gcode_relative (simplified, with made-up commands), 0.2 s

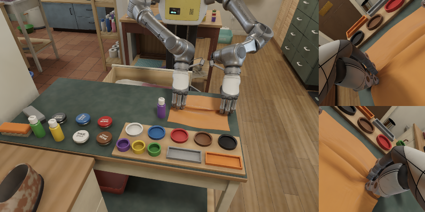R 799 50 818, 2 -7 -100, 100 3 2, 0, tips 19 52 133, 24 67 134, 7 64 135, -11 62 131. L 803 236 817, 2 6 -100, -100 7 -2, 0, tips 19 -51 134, 25 -65 134, 6 -60 136, -11 -59 131. Base. Camera 1506 62 1376, -77 -11 -63, -15 99 0

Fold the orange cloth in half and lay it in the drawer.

T1 G91 G1 X0.0 Y-0.2 Z1.0
T2 G91 G1 X0.3 Y-0.2 Z1.9
